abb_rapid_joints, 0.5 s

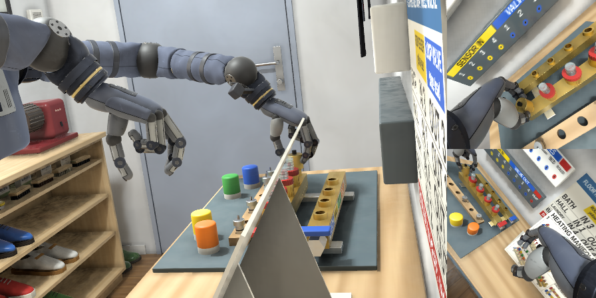R joints 117 66 -117 134 -117 61 -116, 458 -216 215, 1 0 -100, 98 20 1, 46, tips 15 16 124, 24 77 125, 6 77 125, -10 40 66, -21 39 59. L joints 78 44 -89 83 61 -51 36, 661 220 100, -1 1 -100, -97 22 1, 27, tips 16 -26 124, 24 -68 125, 6 -68 124, -10 -41 57, -22 -41 52. Torso joints 756. Base. Camera 688 -990 399, -15 97 -21, 98 12 -14
T_ROB_R: MoveAbsJ [116.8,66.4,-117.3,133.6,-117.5,60.8,-116.0], vmax, fine, tool0;
T_ROB_R: g_MoveTo 45.7;
T_ROB_R: Set_thumb [14.6,16.2,124.2];
T_ROB_R: Set_index [23.9,76.8,125.1];
T_ROB_R: Set_middle [6.0,77.1,124.9];
T_ROB_R: Set_ring [-9.7,40.2,65.8];
T_ROB_R: Set_little [-21.4,39.1,59.5];
T_ROB_L: MoveAbsJ [77.8,43.6,-88.8,83.2,61.0,-50.5,36.0], vmax, fine, tool0;
T_ROB_L: g_MoveTo 26.8;
T_ROB_L: Set_thumb [16.0,-26.2,123.7];
T_ROB_L: Set_index [23.9,-67.7,124.9];
T_ROB_L: Set_middle [6.2,-68.1,124.4];
T_ROB_L: Set_ring [-9.6,-41.1,57.0];
T_ROB_L: Set_little [-21.5,-41.0,51.9];
Set_torso [755.6];
Set_base [0.0,0.0,0.0];

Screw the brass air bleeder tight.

T_ROB_R: MoveAbsJ [116.8,66.2,-117.3,133.4,-117.4,60.8,-116.1], vmax, fine, tool0;
T_ROB_R: g_MoveTo 45.4;
T_ROB_R: Set_thumb [14.2,16.1,124.3];
T_ROB_R: Set_index [23.8,76.4,125.1];
T_ROB_R: Set_middle [5.9,76.4,124.8];
T_ROB_R: Set_little [-21.1,39.2,59.0];
T_ROB_L: MoveAbsJ [74.1,40.2,-79.9,65.1,101.0,-53.9,-38.3], vmax, fine, tool0;
T_ROB_L: g_MoveTo 12.2;
T_ROB_L: Set_thumb [15.6,-38.2,120.6];
T_ROB_L: Set_index [22.9,-63.3,123.7];
T_ROB_L: Set_middle [6.2,-64.1,123.1];
T_ROB_L: Set_ring [-10.4,-42.8,55.9];
T_ROB_L: Set_little [-21.2,-41.0,52.0];
